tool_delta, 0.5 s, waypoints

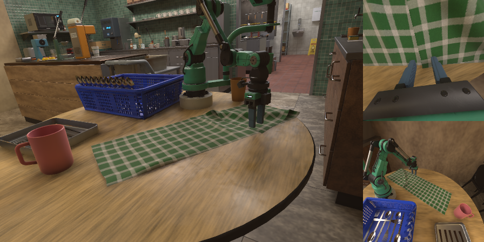R 204 248 590, 0 100 0, 78 0 62, 30. Camera 278, -3 36 93, 100 8 0

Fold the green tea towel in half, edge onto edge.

R501499517500500501500
